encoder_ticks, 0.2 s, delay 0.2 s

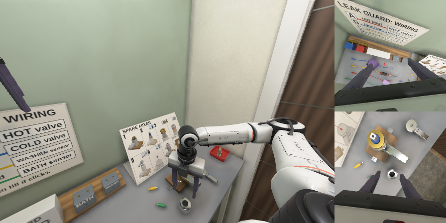R joints 98 85 -103 131 -93 86 115, 318 -352 90, 0 -1 -100, -94 -34 0, 72. L joints 124 7 -81 48 98 -105 65, 567 63 459, 31 -8 -95, 33 -93 19, 128. Torso joints 394. Base. Camera 135 -66 555, 66 -67 -33, -71 -70 0
3166,3021,875,3536,990,3030,3358,72,3455,2132,1128,2593,3164,848,2790,128,394,0,0,2048

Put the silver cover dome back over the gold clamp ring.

3120,3026,848,3566,935,2976,3342,72,3454,2132,1128,2593,3164,848,2790,128,394,0,0,2048
